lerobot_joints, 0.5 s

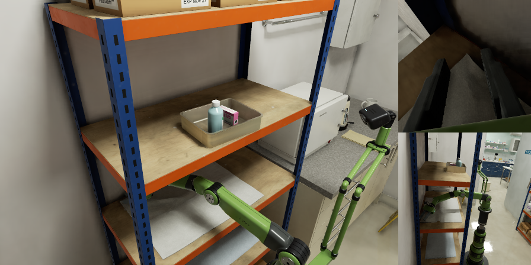R joints -11 73 36 56 48 82, 698 277 975, 51 72 -47, 81 -59 -2, 40. Camera -253 595 1875, 67 -54 -50, -63 -78 -1
{"j1.pos": -10.6, "j2.pos": 73.1, "j3.pos": 36.0, "j4.pos": 56.0, "j5.pos": 47.9, "j6.pos": 81.9, "grip.pos": 38}

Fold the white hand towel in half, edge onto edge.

{"j1.pos": -10.5, "j2.pos": 76.8, "j3.pos": 31.5, "j4.pos": 55.6, "j5.pos": 48.7, "j6.pos": 83.0, "grip.pos": 38}
